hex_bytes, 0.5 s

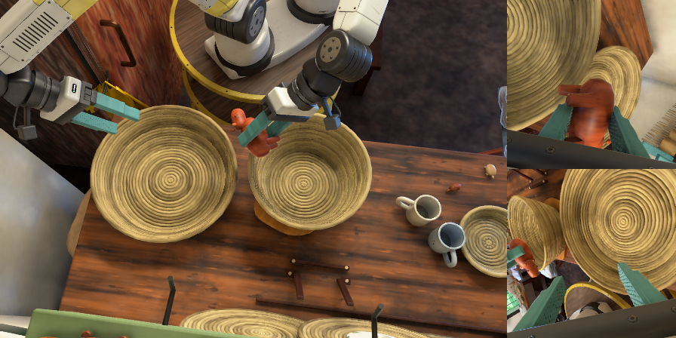R -282 795 410, 68 74 2, -74 68 -2, 76. L -4 821 379, -61 75 -26, -68 -67 -30, 46. Camera 1022, 0 93 35, 100 0 0

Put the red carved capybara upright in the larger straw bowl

8E04CA9D39E05D35FC4F65B1B88B2060379B86FA7C
